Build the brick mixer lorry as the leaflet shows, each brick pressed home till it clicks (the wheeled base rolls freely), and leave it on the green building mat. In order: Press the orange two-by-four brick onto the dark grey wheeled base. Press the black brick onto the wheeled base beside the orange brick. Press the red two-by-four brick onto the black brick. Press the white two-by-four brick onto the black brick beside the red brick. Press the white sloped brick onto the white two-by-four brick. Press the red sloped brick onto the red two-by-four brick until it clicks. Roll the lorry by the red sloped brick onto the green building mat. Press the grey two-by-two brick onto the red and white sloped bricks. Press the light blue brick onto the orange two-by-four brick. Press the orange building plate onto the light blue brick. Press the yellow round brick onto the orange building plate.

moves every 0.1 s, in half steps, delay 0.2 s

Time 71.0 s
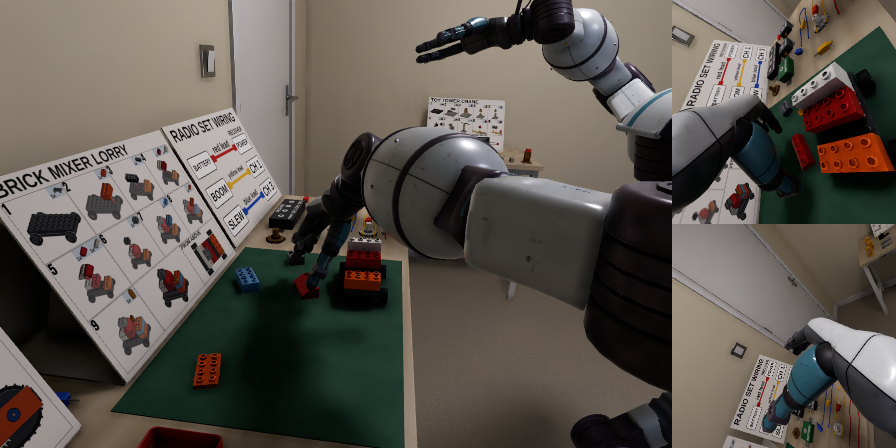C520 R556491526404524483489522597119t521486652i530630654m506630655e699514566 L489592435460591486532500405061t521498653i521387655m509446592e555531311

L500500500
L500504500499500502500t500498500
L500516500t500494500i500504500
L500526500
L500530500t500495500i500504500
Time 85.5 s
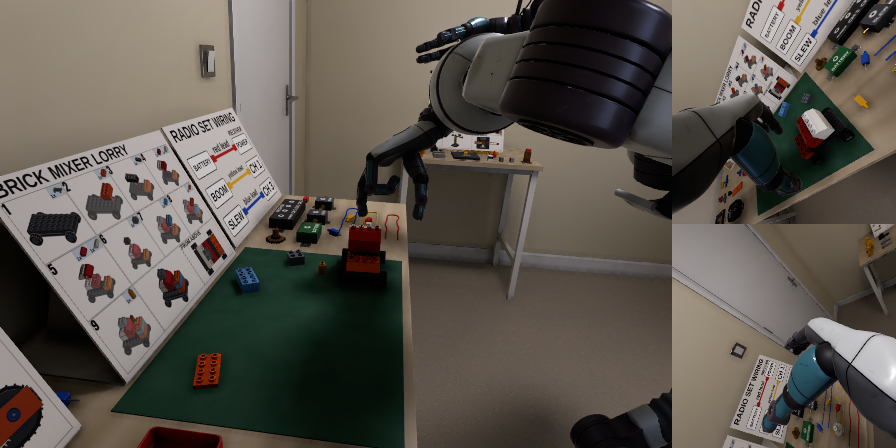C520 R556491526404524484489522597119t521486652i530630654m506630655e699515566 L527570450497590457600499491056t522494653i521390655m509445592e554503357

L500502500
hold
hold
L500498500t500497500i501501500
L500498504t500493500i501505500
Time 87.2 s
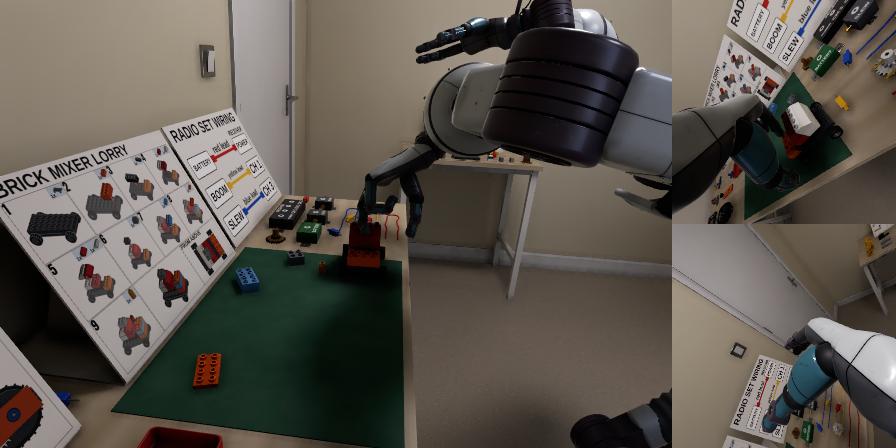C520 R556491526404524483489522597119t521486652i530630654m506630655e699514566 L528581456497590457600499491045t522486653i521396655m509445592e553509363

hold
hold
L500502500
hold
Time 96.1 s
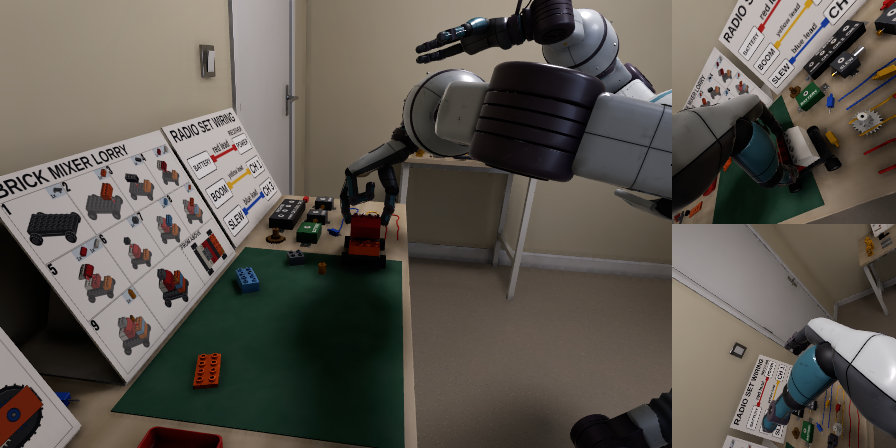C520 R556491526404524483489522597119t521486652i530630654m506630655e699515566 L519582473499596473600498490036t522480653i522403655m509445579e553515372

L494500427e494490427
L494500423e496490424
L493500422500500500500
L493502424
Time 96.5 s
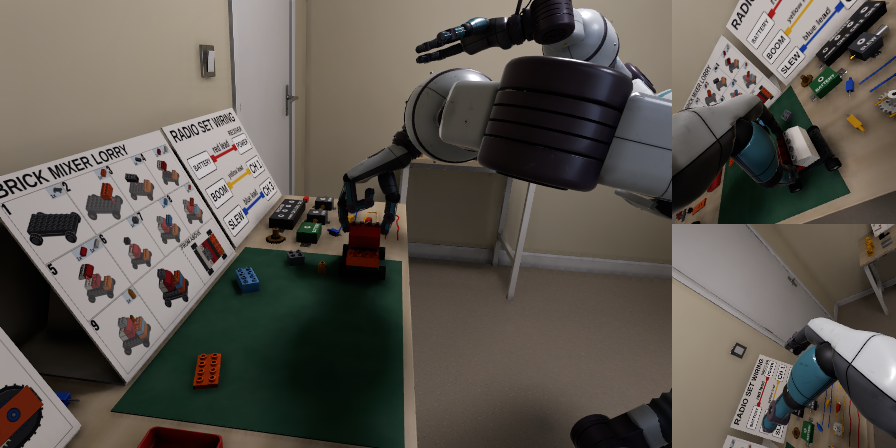C520 R556491526404524483489522597119t521486652i530630654m506630655e699514566 L517581459499596473600499490036t522480653i522403655m509445579e551513356

L495502437
L496502451
L498502468e503496472
L499502481e503492483
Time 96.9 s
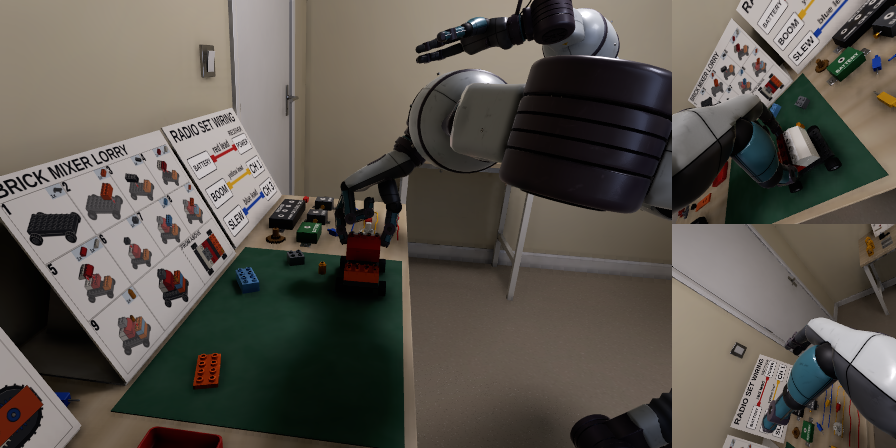C520 R556491526404524483489522597119t521486652i530630654m506630655e699515566 L516581444498596473600499490036t522480653i522403655m509445579e551514342

L501502491
hold
hold
hold
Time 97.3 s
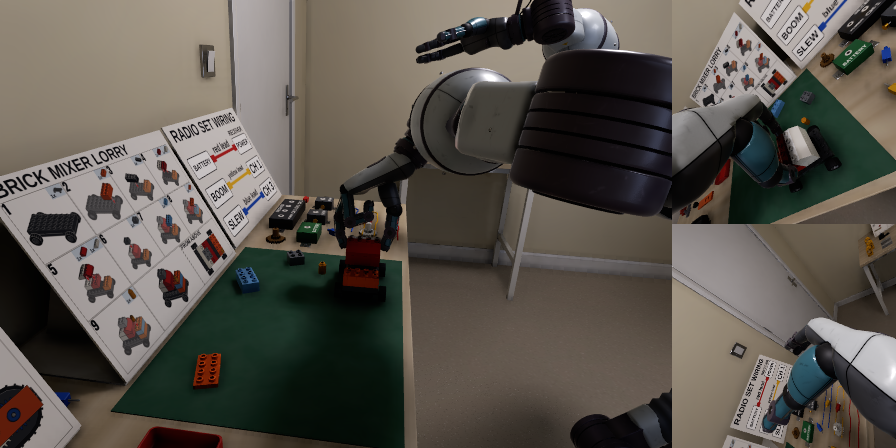C520 R556491526404524483489522597119t521486652i530630654m506630655e699514566 L516581442499596473600499490035t522480653i522402655m509445579e551513340

hold
L506504577
L512506653e496508653
L516508690e507510685
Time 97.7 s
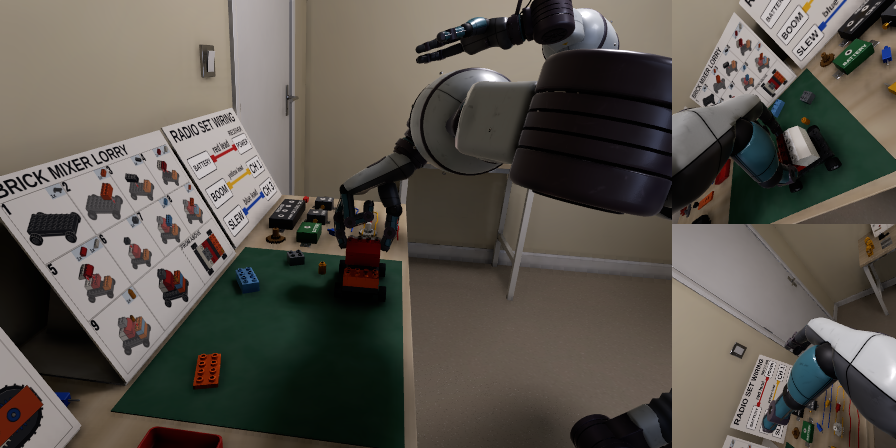C520 R556490525404524484489522597119t521486652i530630654m506630655e699514566 L516581453499596474600498490036t521480653i522403655m509445579e551514345

L516512667e517516661
L511514592e511524588
L502518524e500532528
L499522497e494538499
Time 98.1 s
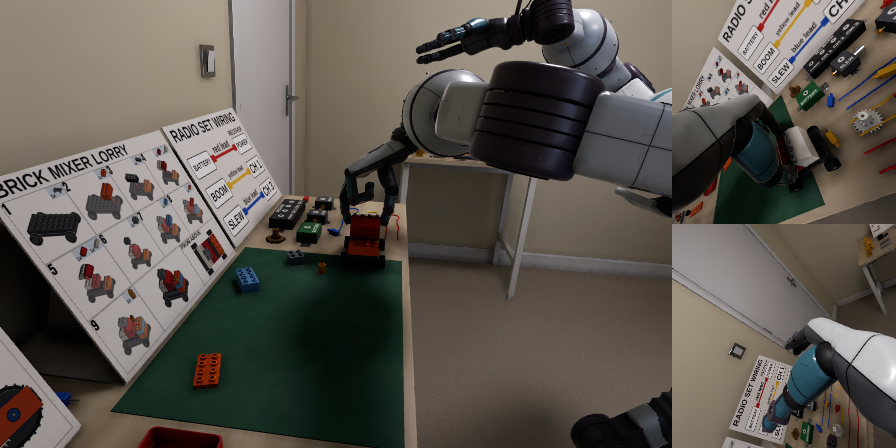C520 R556491527404524484489522597119t521486652i530630654m506630655e699514566 L519582480499596472600498490035t521480653i522403654m509445579e554516377

L499524497e494532494
Le497520498
L500520504
hold
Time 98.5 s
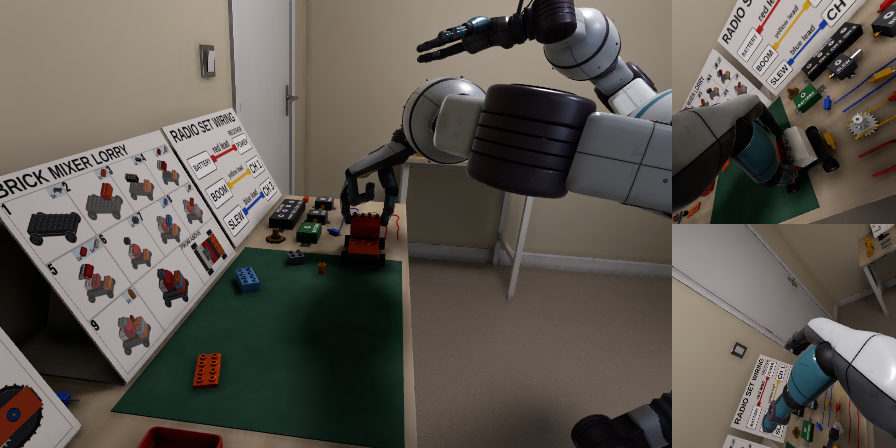C520 R556491526404524484489522597119t521486652i530630654m506630655e699514566 L519583480498596473600499490035t520480653i521403654m509445579e553521377

hold
hold
hold
hold
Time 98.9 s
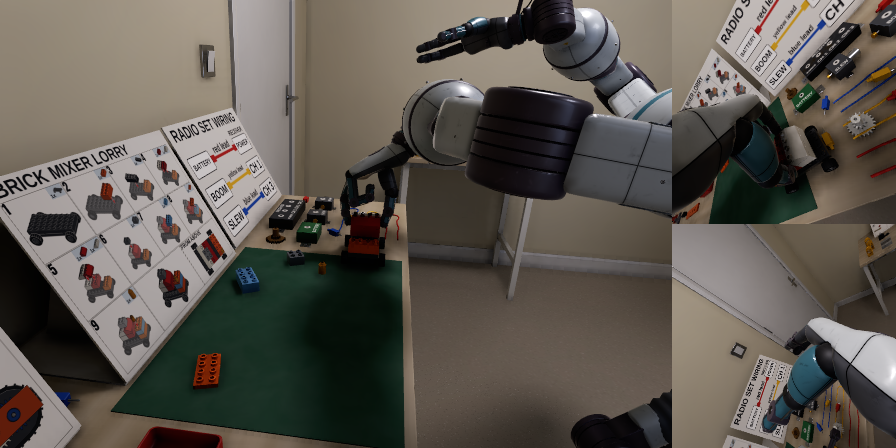C520 R556491526404524484489522597119t521486652i530630654m506630655e699514566 L519584480498596473600499490035t520480653i522403654m509445579e553521377

hold
hold
hold
hold
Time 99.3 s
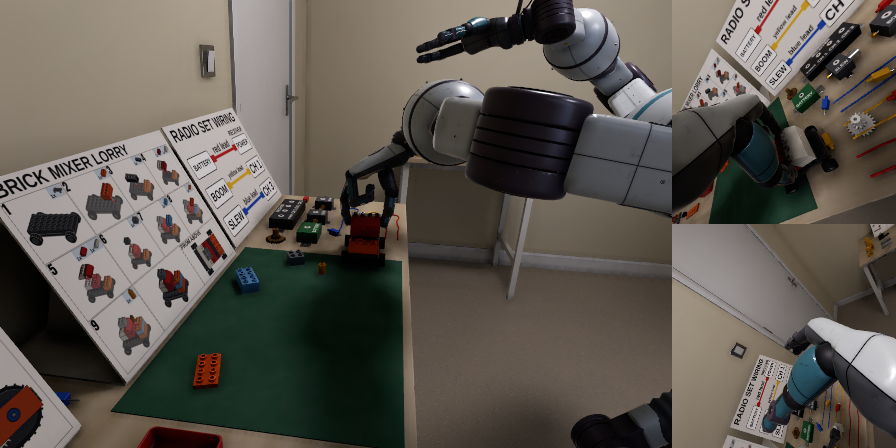C520 R556491526404524484489522597119t521486652i530630654m506630655e699514566 L519584480498596473600499490035t520480653i522403654m509445579e553521377

hold
L499508502
L499506502
L499504497
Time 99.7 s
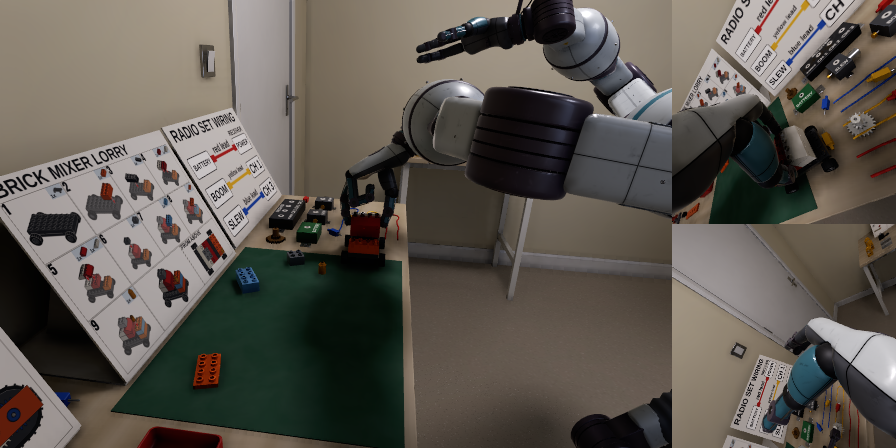C520 R556491526404524484489522597119t521486652i530630654m506630655e699514566 L519584480498596473600499490035t520480653i522403654m509445579e553521377

L499504490
L496502475
L495502460
L494502443
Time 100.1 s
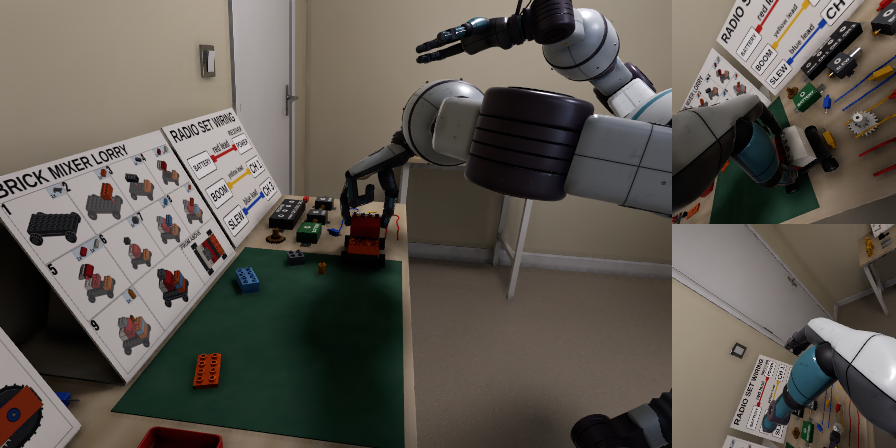C520 R556491526404524483489522597119t521486652i530630654m506630655e699514566 L519584477498596473600499490036t521480653i522403655m509445579e552521374

L493502429e491496432
L490502418e493494422
L492502412e495498414
L490504411e498498416
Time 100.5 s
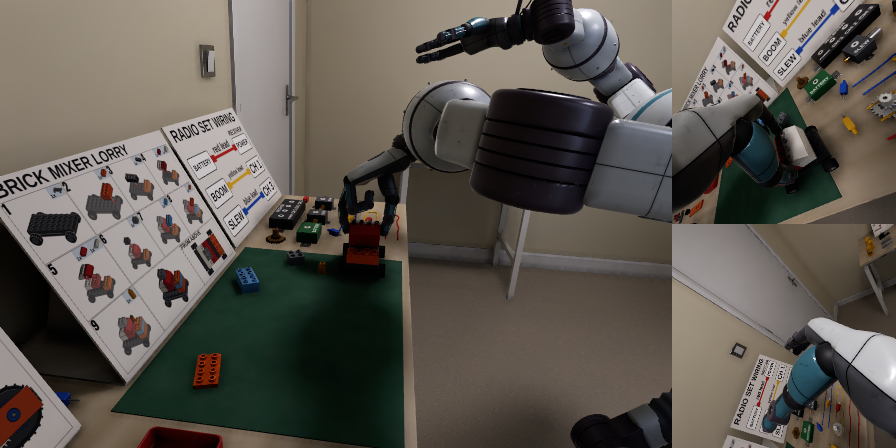C520 R556491526404524483489522597119t521486652i530630654m506630655e699514566 L517583460498596473599499490036t521480653i522403655m509445579e550520359

L491504413e502498413
L493504422e504502426
L493504433e506498439
L493504452e505502456
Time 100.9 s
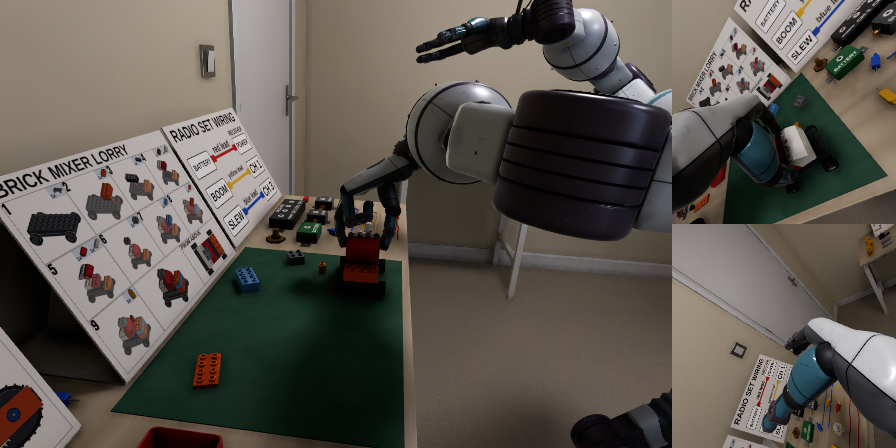C520 R556491526404524483489522597119t521486652i530630654m506630655e699514566 L515583444498596473599499490035t521480653i522403655m509445579e550520340

L497504470e504500474
L498504487e502500489
hold
hold
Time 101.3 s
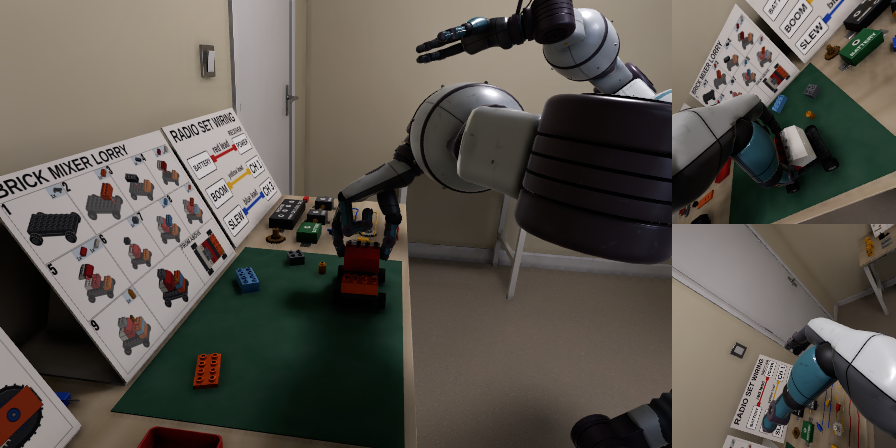C520 R556491526404524483489522597119t521486652i530630654m506630655e699514566 L515583436498596473599499490036t521480653i522403655m509445579e551520333

hold
hold
hold
hold
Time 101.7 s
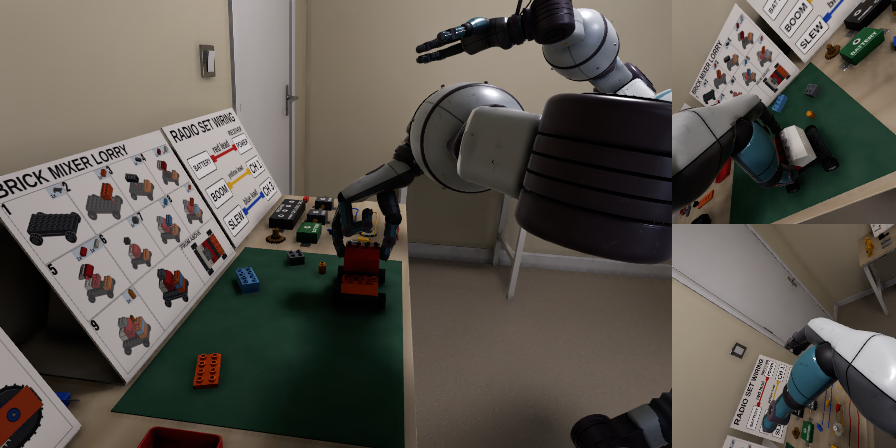C520 R556491526404524484489522597119t521486652i530630654m506630655e699514566 L515583436498596473600499490036t521480653i522403655m509445579e551520333

hold
Lt503475495i503526495m500499500
L500502500500500500500t501491499i501509499m500499500
Lt500501500i500499500m500501500
L499500502m500501500
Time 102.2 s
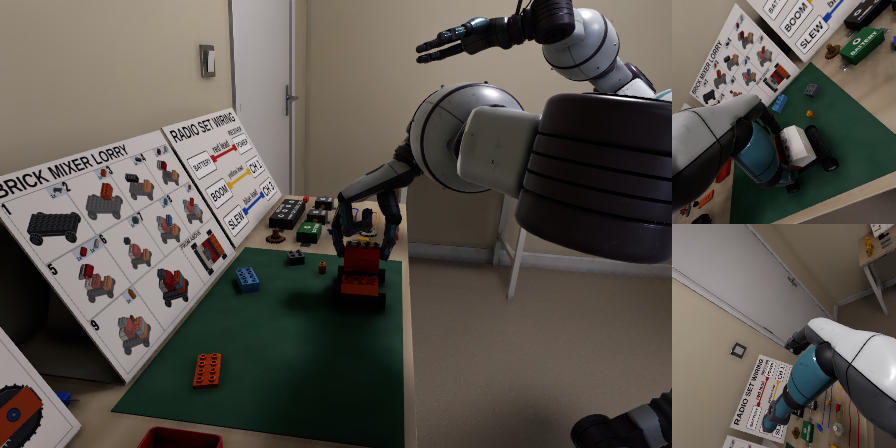C520 R556491526404524483489522597119t521486652i530630654m506630655e699514566 L515583436498596473599499490037t521480653i522402654m509444579e551520333

Lt500501500
Li501500500
Lt500502500i500498500
L500498500t501508500i500493500m500500504
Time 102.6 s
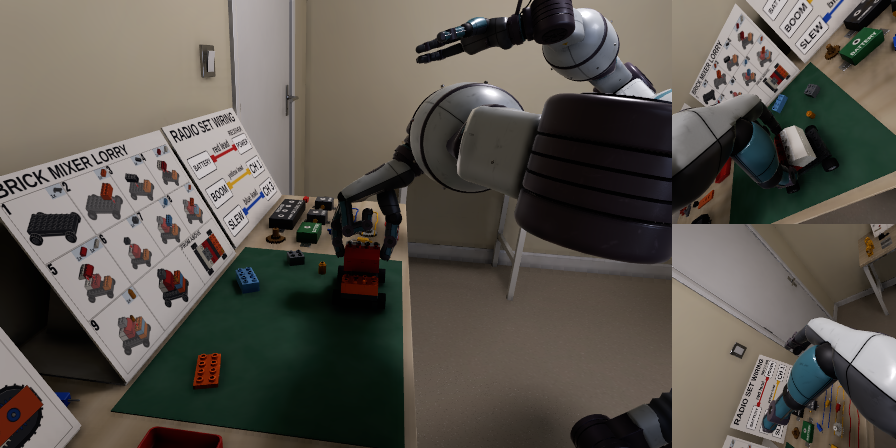C520 R556491526404524484489522597119t521486652i530630654m506630655e699514566 L515583437498596473599499490039t521482653i522400655m509445579e551520334

L500496500t501510500i500492500m500500507
L500490500t501505500i500496500m500499509
L498476499t500501500i499500500m500500508
L496464502499502502500t500499500m499501506
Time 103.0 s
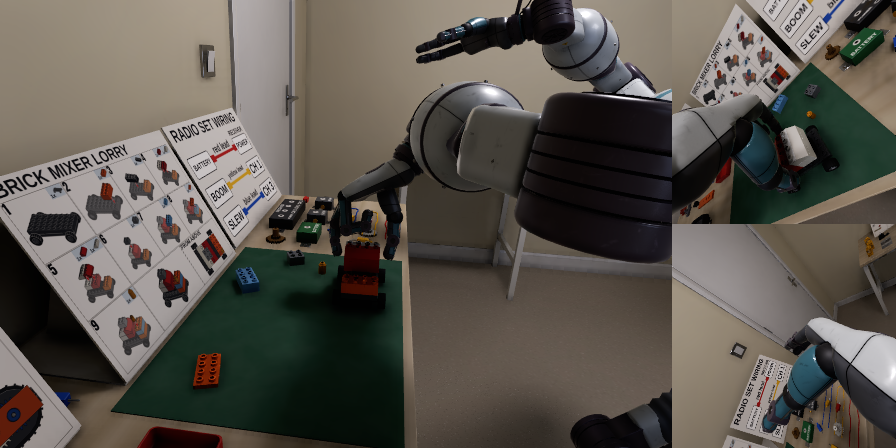C520 R556491526404524484489522597119t521486652i530630654m506630655e699514566 L515582437498596473599499490051t522491653i522393655m509445586e551519334

L484458516497514501500t500499500i500501500m499501504
L471460529496528500500i500501500
L458474540495540501500e501484510
L450490545494548503500e500490512
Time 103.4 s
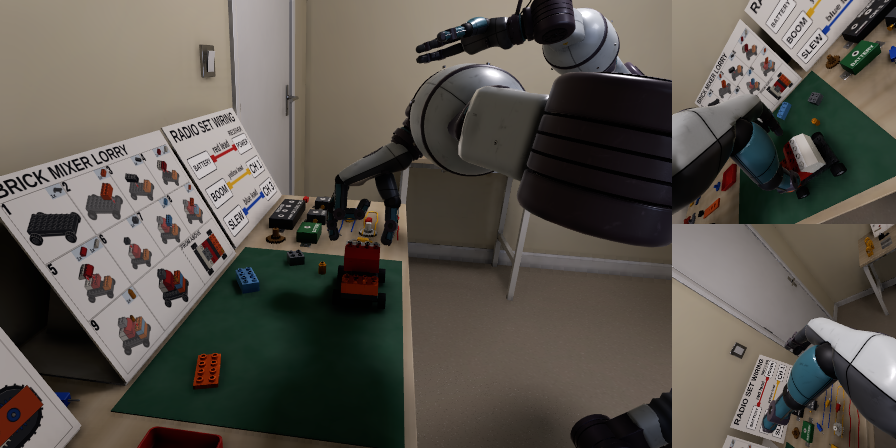C520 R556491526404524484489522597119t521486652i530630654m506630655e699514566 L510573441494596471597499476049t521490653i521394655m508446592e551515335

L448498549493552505500
L448502549494552506500
L448506546495552504500
L448510546495552504500e496518511
